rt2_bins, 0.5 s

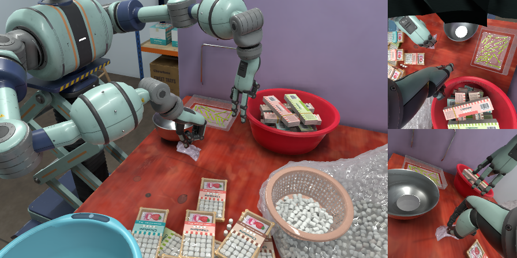R 536 -105 69, -1 -3 -100, 62 78 -3, 0, tips 15 38 124, 21 50 123, 5 35 74, -10 32 70. L 691 62 185, 49 56 -67, 37 56 74, 0, tips 55 -103 75, 27 -144 97, 5 -41 64, -18 -145 97. Camera 816 -736 575, -32 77 -55, 92 39 0

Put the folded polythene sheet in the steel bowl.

0 109 150 169 137 121 128 255 128 128 128 128 128 128 128 128 128 128 128 128 128 128 128 128 128 128 255 128 128 128 128 128 128 128 128 128 128 128 128
